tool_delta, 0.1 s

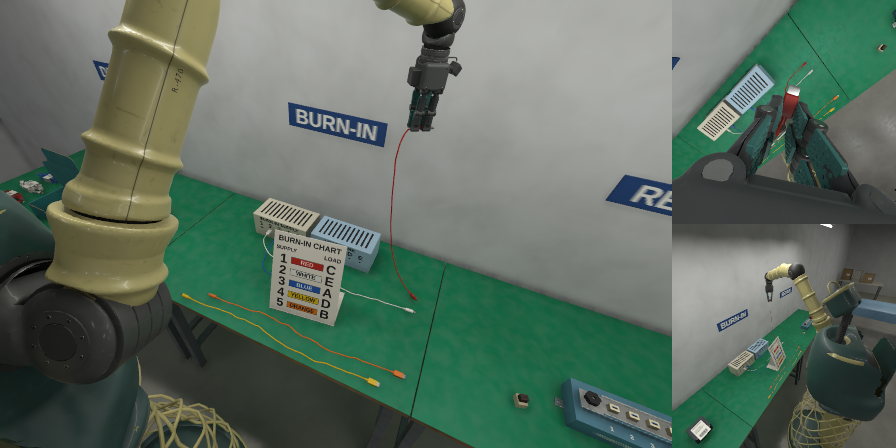R 233 305 772, 1 100 0, 12 -1 -99, 15. Base. Camera 945, 3 65 76, 100 -5 0

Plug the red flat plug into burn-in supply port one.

R456470513501499485485 B500500500
